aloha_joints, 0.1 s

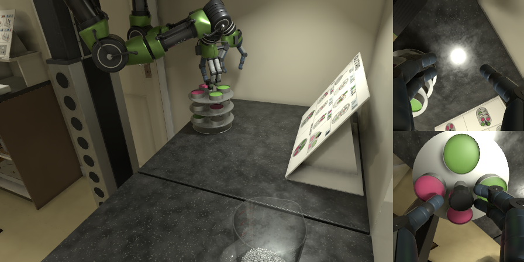R joints -38 13 95 42 -112 91, 387 107 1047, 0 1 -100, 79 -62 0, 42, tips 0 -30 145, 12 29 146, -12 29 147. L joints 6 -14 125 -24 -78 -143, 411 300 1045, 0 0 -100, 71 70 0, 60, tips 0 39 145, 12 -38 146, -12 -38 147. Torso joints 816. Base. Camera 771 -762 1353, -41 78 -48, 90 43 -7
[0.101, -0.246, 2.174, -0.426, -1.365, -2.497, 0.48, 0.000, 0.039, 0.145, 0.012, -0.038, 0.146, -0.012, -0.038, 0.147, -0.665, 0.223, 1.665, 0.741, -1.957, 1.595, 0.33, 0.000, -0.030, 0.145, 0.012, 0.029, 0.146, -0.012, 0.029, 0.147, 0.816, 0.000, 0.000, 0.000]

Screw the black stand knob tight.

[0.101, -0.247, 2.174, -0.425, -1.365, -2.497, 0.48, 0.000, 0.039, 0.145, 0.012, -0.038, 0.146, -0.012, -0.039, 0.147, -0.667, 0.238, 1.646, 0.741, -1.992, 1.563, 0.33, 0.000, -0.031, 0.145, 0.012, 0.028, 0.146, -0.012, 0.029, 0.147, 0.816, 0.000, 0.000, 0.000]
